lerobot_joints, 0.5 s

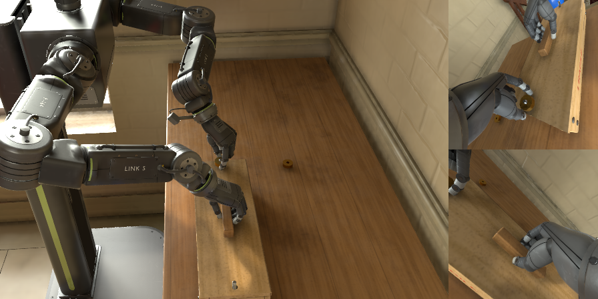R joints 51 101 -71 123 68 -35 30, 410 -412 109, 0 2 -100, 100 9 0, 17, tips 13 24 105, 18 53 105, 4 53 105, -10 52 103, -23 52 91. L joints 81 -8 -96 93 46 -69 69, 407 -225 110, 1 0 -100, -77 64 -1, 8, tips -4 -25 104, 29 -55 106, 5 -37 58, -8 -34 52, -18 -34 48. Torso joints 743. Base. Camera 349 -1167 893, 6 78 -62, 100 -7 0
{"right_j1.pos": 50.6, "right_j2.pos": 101.1, "right_j3.pos": -70.8, "right_j4.pos": 122.6, "right_j5.pos": 67.6, "right_j6.pos": -35.1, "right_j7.pos": 30.0, "right_grip.pos": 21, "right_thumb_x.pos": 13.3, "right_thumb_y.pos": 23.5, "right_thumb_z.pos": 104.7, "right_index_x.pos": 17.8, "right_index_y.pos": 52.9, "right_index_z.pos": 104.9, "right_middle_x.pos": 3.6, "right_middle_y.pos": 52.8, "right_middle_z.pos": 105.0, "right_ring_x.pos": -10.5, "right_ring_y.pos": 51.7, "right_ring_z.pos": 102.9, "right_little_x.pos": -22.6, "right_little_y.pos": 51.8, "right_little_z.pos": 91.2, "left_j1.pos": 81.4, "left_j2.pos": -7.9, "left_j3.pos": -96.2, "left_j4.pos": 92.6, "left_j5.pos": 46.4, "left_j6.pos": -69.3, "left_j7.pos": 69.2, "left_grip.pos": 10, "left_thumb_x.pos": -4.0, "left_thumb_y.pos": -25.3, "left_thumb_z.pos": 104.0, "left_index_x.pos": 28.8, "left_index_y.pos": -54.7, "left_index_z.pos": 105.6, "left_middle_x.pos": 5.1, "left_middle_y.pos": -37.5, "left_middle_z.pos": 58.4, "left_ring_x.pos": -7.8, "left_ring_y.pos": -34.2, "left_ring_z.pos": 52.5, "left_little_x.pos": -17.8, "left_little_y.pos": -33.9, "left_little_z.pos": 47.6, "t1.pos": 742.9, "forward.pos": 0.0, "left.pos": 0.0, "turn_left.pos": 0.0}

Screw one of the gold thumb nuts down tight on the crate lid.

{"right_j1.pos": 50.7, "right_j2.pos": 101.1, "right_j3.pos": -70.8, "right_j4.pos": 122.6, "right_j5.pos": 67.6, "right_j6.pos": -35.1, "right_j7.pos": 30.0, "right_grip.pos": 2, "right_thumb_x.pos": 14.3, "right_thumb_y.pos": 45.5, "right_thumb_z.pos": 96.7, "right_index_x.pos": 16.8, "right_index_y.pos": 38.2, "right_index_z.pos": 99.8, "right_middle_x.pos": 3.8, "right_middle_y.pos": 48.0, "right_middle_z.pos": 103.1, "right_ring_x.pos": -10.9, "right_ring_y.pos": 49.1, "right_ring_z.pos": 102.1, "right_little_x.pos": -22.6, "right_little_y.pos": 51.8, "right_little_z.pos": 91.2, "left_j1.pos": 81.4, "left_j2.pos": -7.8, "left_j3.pos": -96.2, "left_j4.pos": 92.6, "left_j5.pos": 46.4, "left_j6.pos": -69.3, "left_j7.pos": 69.2, "left_grip.pos": 17, "left_thumb_x.pos": 14.3, "left_thumb_y.pos": -22.8, "left_thumb_z.pos": 103.3, "left_index_x.pos": 12.7, "left_index_y.pos": -56.4, "left_index_z.pos": 104.7, "left_middle_x.pos": 5.0, "left_middle_y.pos": -37.2, "left_middle_z.pos": 58.1, "left_ring_x.pos": -7.8, "left_ring_y.pos": -34.2, "left_ring_z.pos": 52.5, "left_little_x.pos": -17.6, "left_little_y.pos": -33.9, "left_little_z.pos": 47.8, "t1.pos": 742.9, "forward.pos": -0.1, "left.pos": 0.1, "turn_left.pos": 0.0}
